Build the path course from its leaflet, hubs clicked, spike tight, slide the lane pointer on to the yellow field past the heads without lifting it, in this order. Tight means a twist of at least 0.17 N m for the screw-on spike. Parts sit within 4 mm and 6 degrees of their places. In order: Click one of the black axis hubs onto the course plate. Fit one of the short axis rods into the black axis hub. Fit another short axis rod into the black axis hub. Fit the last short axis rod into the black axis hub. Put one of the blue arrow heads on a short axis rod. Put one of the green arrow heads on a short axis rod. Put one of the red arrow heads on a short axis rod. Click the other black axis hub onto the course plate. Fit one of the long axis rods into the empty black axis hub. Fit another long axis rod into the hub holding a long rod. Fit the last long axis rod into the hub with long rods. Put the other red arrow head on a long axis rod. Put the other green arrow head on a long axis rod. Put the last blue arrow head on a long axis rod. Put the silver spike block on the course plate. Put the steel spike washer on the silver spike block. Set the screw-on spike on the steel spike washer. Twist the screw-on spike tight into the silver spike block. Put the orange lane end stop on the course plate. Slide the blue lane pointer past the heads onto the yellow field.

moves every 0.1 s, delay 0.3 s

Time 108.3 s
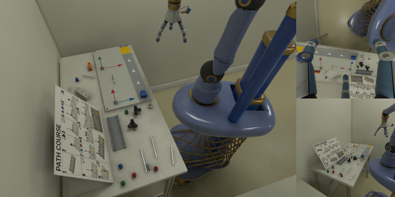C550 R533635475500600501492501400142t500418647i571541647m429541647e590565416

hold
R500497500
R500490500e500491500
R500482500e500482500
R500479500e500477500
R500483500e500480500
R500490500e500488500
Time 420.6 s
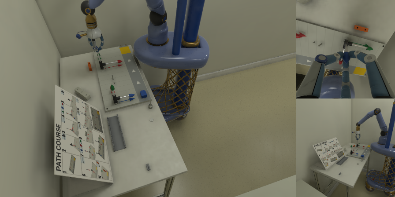C550 R423671497497600498498502600013t500486646i515508646m489507646e491565514

Rt501511495i483491491m515494492
R500500500
hold
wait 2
R500500500
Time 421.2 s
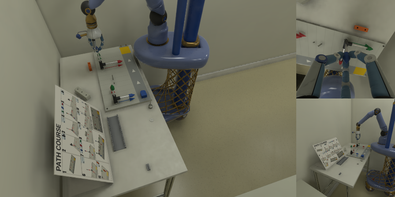C550 R423670497497600498498502600013t500487646i515509646m489507646e491565514

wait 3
Rt501507497i488493494m511496495
Rt500502499i496498499m503499499
Rt500499500i501500500m499500500
Rt500499500i501501500m499501500
Rt500498500i501501500m499501500
Rt500498500i502501500m498501500
Rt500493500i505503500m493504500
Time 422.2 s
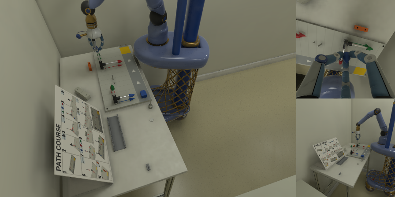C550 R423670497497600498498502600017t500485646i516510647m488508647e491565514

Rt500488500i510506500m488506500
Rt500484500i514508500m485508500
Rt500484500i514508500m485508500
Rt500489500i509505500
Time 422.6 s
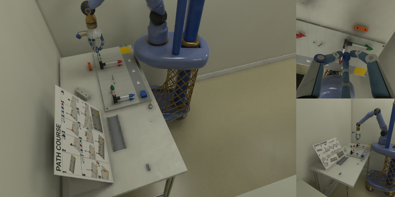C550 R423671497497600498498502600026t500480646i520512647m484510646e491565514

Ri504502500
hold
hold
hold
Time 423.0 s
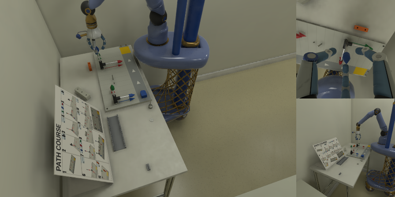C550 R423671497497600498498502600060t500462646i534520647m468519647e491565514

hold
R500499500
R500496500
R501491499500499500500
R503484493500494500500
R506482483501486500500
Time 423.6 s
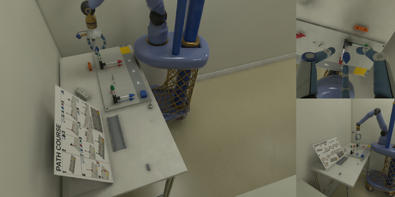C550 R422670497497600498498502600062t500461646i534520647m467519647e492564514

R509495467501472500500
R509512455501460500500
R504521453501454500500
R498521457501452500500
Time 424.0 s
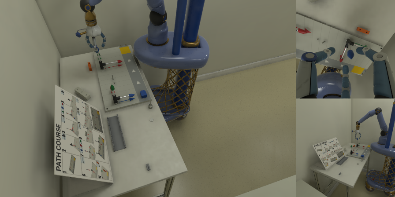C550 R425665490497600498476501597062t500461646i534520647m467519647e494564515

R493520461501452500500
R490520462500452500500
R487520463500452500500
R484520464500452500500
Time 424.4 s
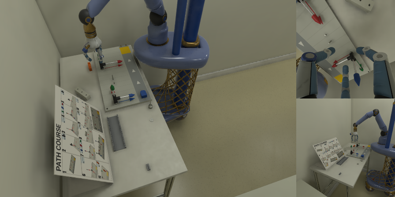C550 R424673472498600500420499560062t500461646i534520647m467519647e487570506

R480521465500452500500
R476521465499452499500
R468522466499453499500
R462524469499455500500
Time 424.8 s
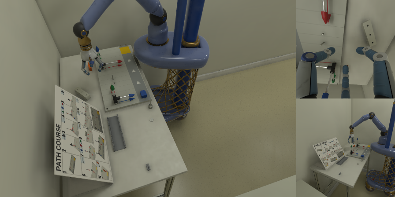C550 R418682456499600500400499495062t500461646i534520647m467519647e475580499

R463528475499461500500
R469528482499470501500
R481523490499482501500
R492515497
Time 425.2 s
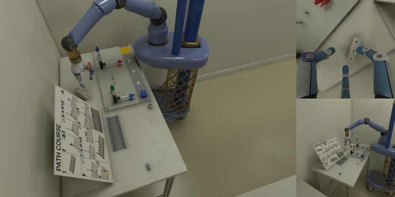C550 R404692443501600500423501436062t500461646i534520647m467519647e461601493

R498507500
R500502500500500501500
hold
R500500500
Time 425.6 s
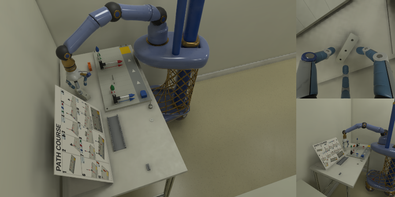C550 R399699441500600500435500424062t500461646i534520647m467519647e457610492

hold
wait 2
R499506499
R499513498500499500500
R498516497500498500500
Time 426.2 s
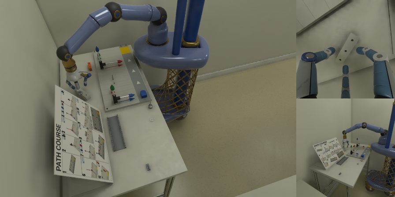C550 R399699441500600500435500424062t500461646i534520647m467519647e457610491

R499515497
R499513498
R500512500
R500509500499500500500
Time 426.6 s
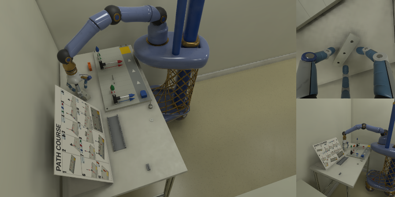C550 R398705440500600500436500423062t500461646i534520647m467519647e456615490

R500507500
R500504500
hold
hold
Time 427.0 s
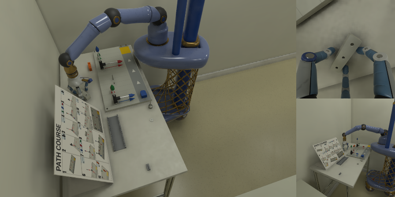C550 R398709440500600500436500423062t500461646i534520647m467519647e455617490

hold
Rt500505500i495497500m504498500
hold
Rt500505500m504498500
Rt500505500i495497500m504498500
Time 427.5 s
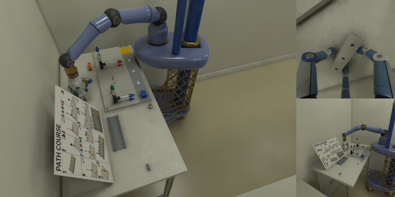C550 R398710440500600500436500423060t500462646i533519647m467519647e455617490

Rt500505500i495497500m504498500
Rt500504500i495497500m504498500
Rt500504500i495497500m504497500
Rt500505500i499500500m504497500
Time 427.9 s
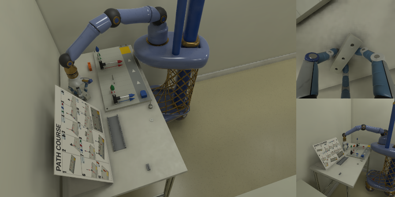C550 R398710440500600500436500423047t500469646i527516647m472516647e455617490

Rt500499500m504497500
Rt500499500m505497500
Rm505496500
Rm502498500
Rt500512496i487491494m512492494
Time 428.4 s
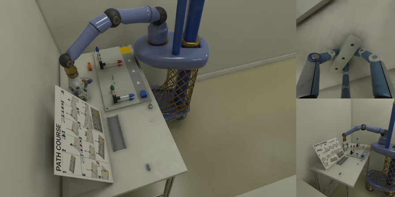C550 R398710440500600500436500423042t500470647i525515647m477514647e455617490

Rt500522491i474484486m524485485
Rt500529485i468480479m531480477
Rt500529485i478482485m522481483
Rt500533483i490482491m511481490
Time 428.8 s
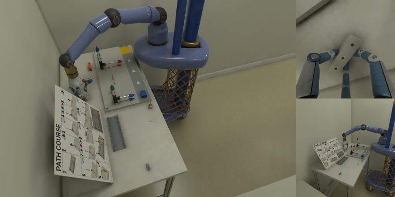C550 R398710440500600500436500423029t500472646i516513644m486512644e455617490

Rt500530485i492481492m509480491
Rm508479490
Ri493480491m507478490
hold
